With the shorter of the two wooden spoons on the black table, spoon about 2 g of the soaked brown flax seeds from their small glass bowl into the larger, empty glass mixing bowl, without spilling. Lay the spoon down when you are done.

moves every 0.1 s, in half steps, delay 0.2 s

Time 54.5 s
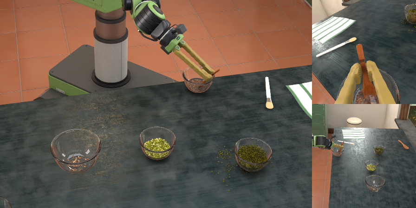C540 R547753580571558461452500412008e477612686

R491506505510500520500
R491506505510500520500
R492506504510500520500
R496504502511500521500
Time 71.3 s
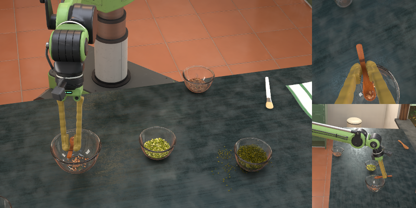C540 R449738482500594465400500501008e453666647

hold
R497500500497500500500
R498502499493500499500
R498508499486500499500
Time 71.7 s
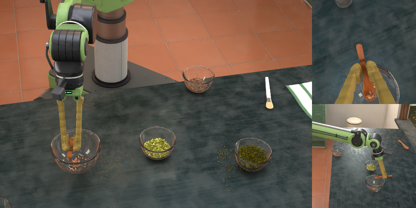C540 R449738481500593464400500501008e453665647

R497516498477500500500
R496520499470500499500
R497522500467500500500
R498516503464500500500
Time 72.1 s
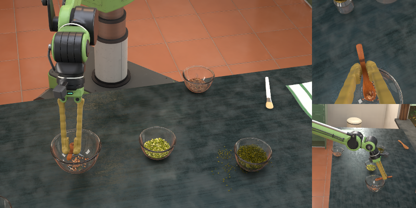C540 R449742481500586449400500500008e453652653

R498508506464500500500
R495504509467502500500
R497502510467502500500
R499500512467500500500
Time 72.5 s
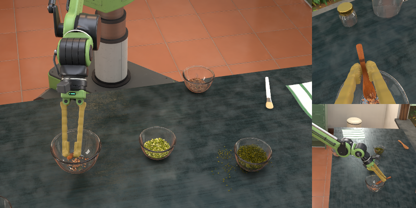C540 R449744482499567426400500501008e453642658

R499500514467500500500
R497502513469500501500
R499502512474500500500
R497500508484500500500
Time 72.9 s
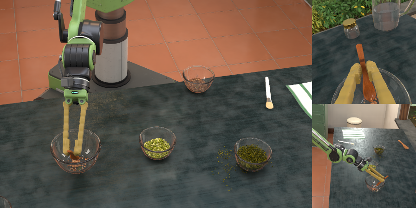C540 R449745485499547412400499501008e453639660

R498500503493500499500
R499498502
R498490499506500499500
R498482496516498500500
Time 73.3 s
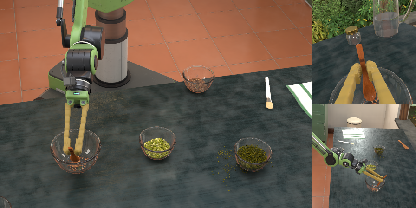C540 R449745485499543410400500501008e453640660

R498472493524498499500
R498462493531500499500
R499456494536500500500
R504458501534502502500
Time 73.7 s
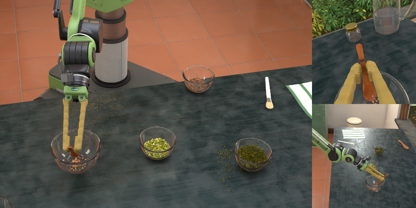C540 R449740484499557418400500501008e453637662

R518468519530506501500
R538478540523512500500
R556490562516518500500
R569498580511522499500
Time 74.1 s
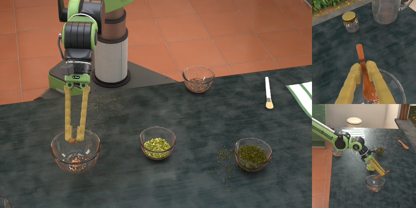C540 R453733488496574433400500505008e456634664

R575502589508522499500
R576504590508524499500
R576504590510524497500
R576504590510524497500
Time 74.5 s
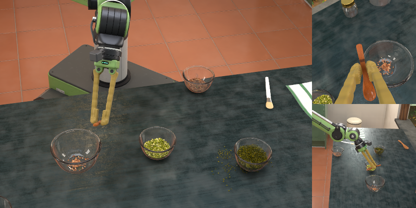C540 R470733506486579440402500522008e466623673

R577504593510524497500
R578504595510524497500
R577504593511524496500
R577504593509524495500
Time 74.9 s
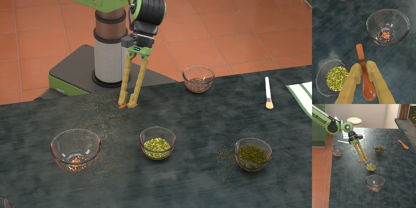C540 R489734528477583449409500541008e475615682

R578504595508522496500
R577504596509522495500
R577506596509524495500
R577506596509524495500
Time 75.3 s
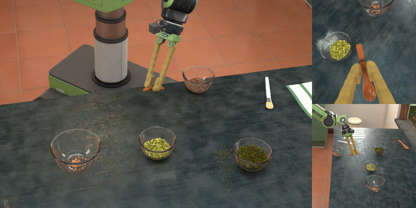C540 R506736549472586458418501557008e483609691

R577510593509522495500
R572516590509522495500
R565524582507520495500
R554530568507516495500
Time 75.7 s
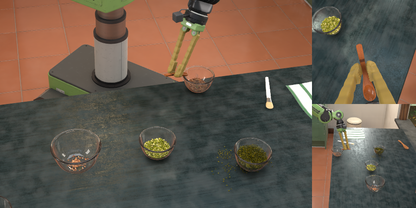C540 R521738567468589466427500568008e490607697

R539526548507512495500
R525518530
R509508512501502498500
hold
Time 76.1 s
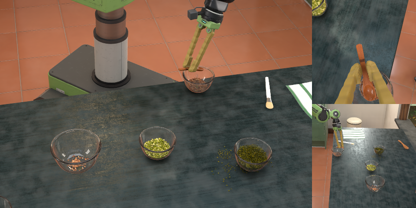C540 R530743577468590471433500574008e494607699

R499500502501500498500
hold
R497498500499500502500
R497498498490500513500
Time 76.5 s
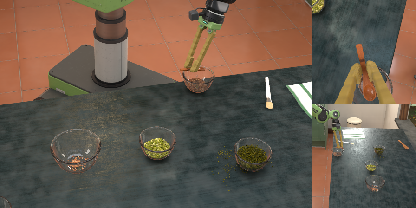C540 R530744578468591472433500575008e495607699

R497498498481500521500
R497498500475500526500
R494498501472500529500
R497500500473500532500
